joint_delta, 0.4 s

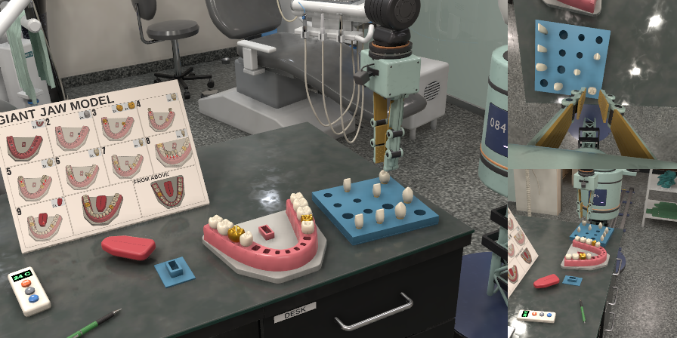R joints 2 39 146 -2 -5 7, 481 -14 89, 0 0 -100, -11 -99 0, 34. Torso joints 155. Base. Camera 1234 996 689, -35 -83 -45, -91 42 -6

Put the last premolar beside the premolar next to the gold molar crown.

R501541499516461484500 B500500500
